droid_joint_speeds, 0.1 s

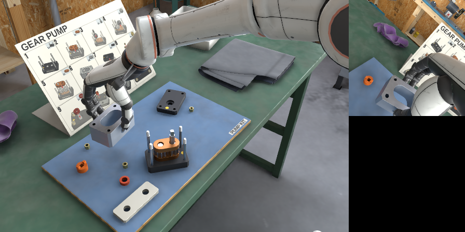R joints 10 21 97 13 32 -39, 728 -59 134, 1 0 -100, 100 10 1, 64, tips 21 23 177, 33 108 178, 9 108 178, -14 60 80, -31 60 72. Torso joints 505. Base. Camera 199 396 708, 44 -62 -64, -82 -58 0

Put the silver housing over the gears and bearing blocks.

[0.00, -0.35, -0.03, -0.58, 0.41, 0.46, 0.64, 0.000, 0.000, 0.000, 0.000, 0.000, 0.000, 0.000, 0.000, 0.000, 0.000, 0.000, 0.000, 0.000, 0.000, 0.000, 0.000, 0.000, 0.000, 0.00]
